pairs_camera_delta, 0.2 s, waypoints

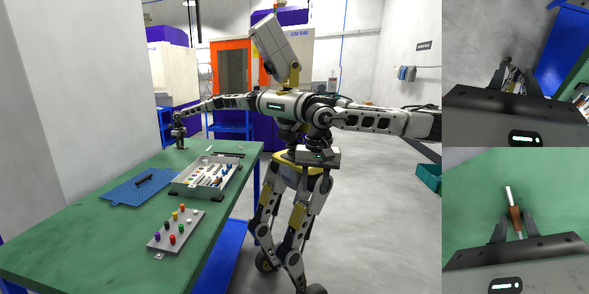R -269 -1 1513, 5 95 32, 42 -31 85, 34. L 267 118 650, 5 95 31, -93 -7 35, 39. Base. Camera 478, -5 -95 -32

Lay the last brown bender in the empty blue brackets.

R: position x=+0 y=+0 z=+0 grip=-34 | base forward=+0 left=+0 turn_left=+0.0
